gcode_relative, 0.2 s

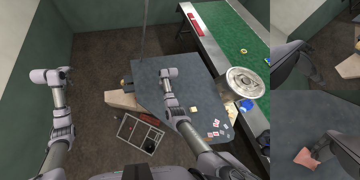R 530 -333 1027, -25 -51 -82, 36 74 -57, 0, tips 14 36 124, 21 50 125, 5 53 124, -11 53 122, -29 53 109. L 592 425 1236, 0 0 -100, -100 0 0, 96, tips 15 12 123, 26 -105 124, 5 -106 125, -16 -106 122, -40 -102 103. Base. Camera 216 -5 1834, 36 -3 -93, -9 -100 0

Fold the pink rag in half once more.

T1 G91 G1 X0.0 Y0.0 Z0.0 A0.0 B0.0 C0.0 S12.7
T1 M100 (thumb) -0.4 -2.8 0.5
T1 M100 (index) 0.2 2.6 -0.1
T1 M100 (middle) 0.0 2.6 0.3
T1 M100 (ring) -0.3 0.5 -1.4
T1 M100 (little) 0.0 1.7 0.0
